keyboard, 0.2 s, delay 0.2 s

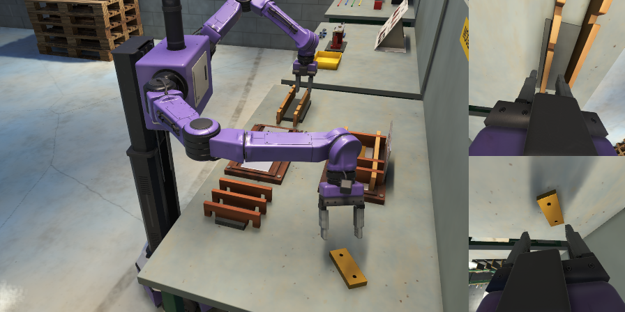R 239 664 667, 1 90 -44, 100 1 5, 72. L 277 656 1518, 0 100 0, -94 1 35, 40. Base. Camera 765, -2 55 84, 100 3 0

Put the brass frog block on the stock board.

R> f2 s2
